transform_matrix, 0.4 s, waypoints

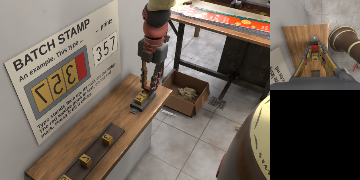R 534 -251 858, 2 7 -100, -100 4 -1, 27. Camera 206 385 1476, 39 -63 -67, -85 -52 0
matrix: -0.036 -0.999 0.017 0.534 -0.997 0.037 0.068 -0.251 -0.068 -0.015 -0.998 0.858; gripper: 0.027

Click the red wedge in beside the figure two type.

matrix: -0.035 -0.999 0.018 0.536 -0.997 0.037 0.068 -0.249 -0.068 -0.015 -0.998 0.853; gripper: 0.019
